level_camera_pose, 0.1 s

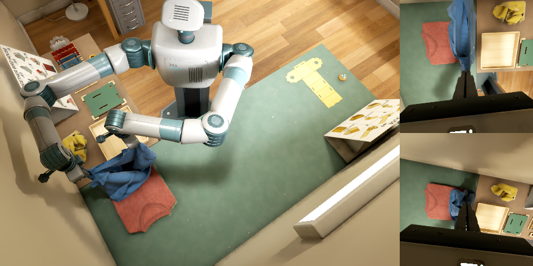R -471 1117 242, -1 100 1, -58 -1 81, 3. L -280 1116 367, 0 100 0, -64 0 77, 3. Base. Camera 1452, 1 94 35, 100 -1 0
R382779310499600501442499581003 L430779342500600500436500577003 B500500500

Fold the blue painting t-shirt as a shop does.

R382779310499600501442499581001 L430779342500600500436500577002
